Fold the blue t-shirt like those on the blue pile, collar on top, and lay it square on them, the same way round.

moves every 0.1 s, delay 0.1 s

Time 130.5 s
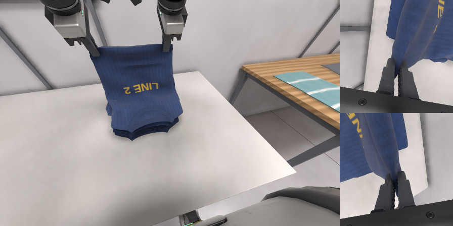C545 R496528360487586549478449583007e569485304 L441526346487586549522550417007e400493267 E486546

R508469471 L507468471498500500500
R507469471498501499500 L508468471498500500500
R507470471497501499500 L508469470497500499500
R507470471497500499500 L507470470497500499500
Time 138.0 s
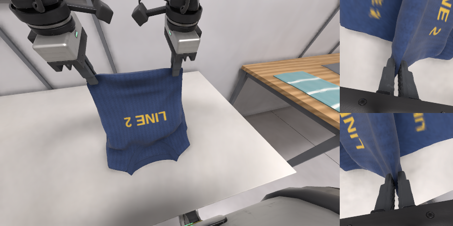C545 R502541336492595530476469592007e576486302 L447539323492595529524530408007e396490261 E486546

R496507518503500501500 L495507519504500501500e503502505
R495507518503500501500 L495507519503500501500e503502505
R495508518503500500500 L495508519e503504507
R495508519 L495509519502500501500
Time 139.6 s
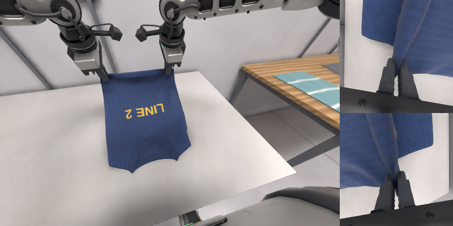C545 R497551359490591539477460588007e568492309 L441550345490592539523540411007e399497270 E486546

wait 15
R498503505501500500500 L498503505501500501500
R497505509502500501500 L497505510502500501500
R497507512 L496507513
R496507514502500501500 L496507514502500500500
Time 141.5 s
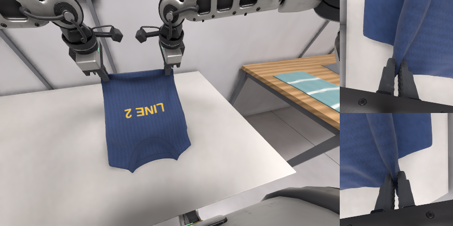C545 R496553361489591540477458588007e567493310 L441552348489591540523542412007e400498271 E486546

R495508514502500500500 L496508515
R496509515502500500500 L496509515502500501500
R496509516503500501500 L496510516503500501500
R496510517503500501500 L495510517503500501500
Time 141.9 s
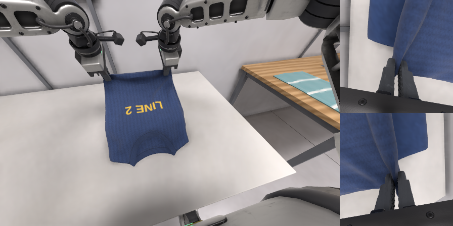C545 R494556367489590543477456587007e564497312 L439555354489590542523544413007e402501274 E486546

R495510517503500501500 L494511517502500501500
R495511518 L495511518503500500500
R495511518502500500500 L495512518503500500500
R495511518503500501500 L495512519
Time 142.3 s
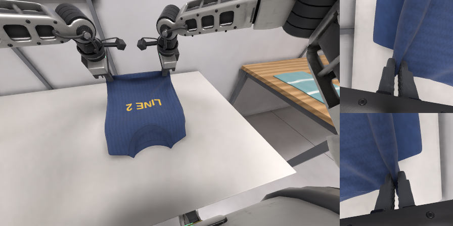C545 R492561375488588545478453586007e559501314 L437560362488588546523547415007e404505277 E486546

R496512519 L496512519502500501500
R495512519502500501500 L496512519503500501500
R495512518502500500500 L495513518
R495512518503500500500 L495513517502500500500
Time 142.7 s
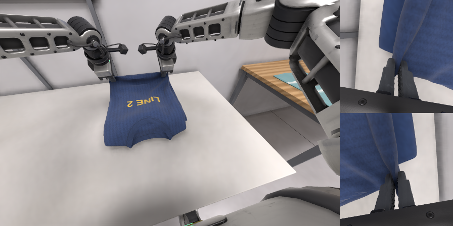C545 R490566383487587548478451584007e555506317 L435566370488587548522550416007e408510282 E486546

R496511518 L496512517502500501500
R496511517502500501500 L495511517502500501500
R496510515 L496511516
R496509514 L496510515502500500500
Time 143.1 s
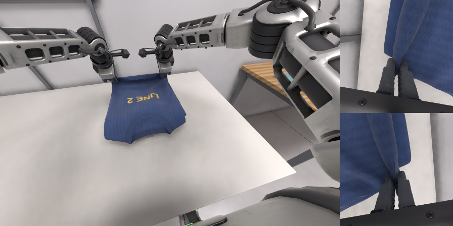C545 R489572391487586550478448583007e550512318 L433571378487586550521551417007e412515285 E486546

R496508513501500500500 L496509513
R496508512 L496508512
R497507511502500501500 L497507511
R497506510 L498506509501500501500
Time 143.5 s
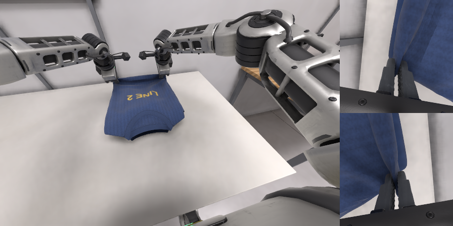C545 R487575396487585550478448583007e545516319 L431575383487585551522552417007e416519288 E486546

R498505509 L498505508
R497504508 L497505508501500500500
R498504507501500500500 L498504507501500500500
R499504506 L498503506
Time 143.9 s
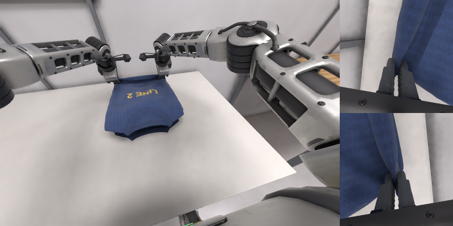C545 R486577400486585551479447582007e541520319 L430577387487585551521553418007e420522289 E486546

R499503505501500500500 L499502505
R498502505 L499503505501500500500
R499502505501500500500 L499502505
R499503504 L499502504
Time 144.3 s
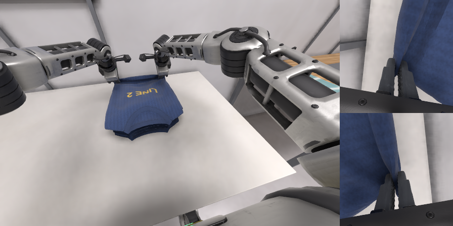C545 R485578402486584552479446582007e539522319 L430579389487584552521554418007e422524290 E486546

R499502504 L499502504
R499502503 L499502503501500500500
hold
R500501501 L500501501
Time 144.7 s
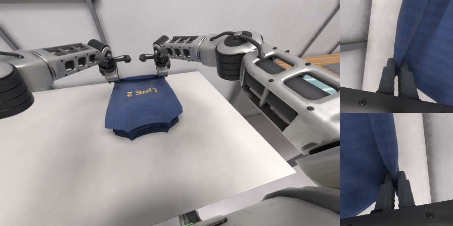C545 R485579403486584552478446581007e537523319 L430579390487584553521554419007e423525291 E486546

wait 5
L500501501
hold
hold
hold
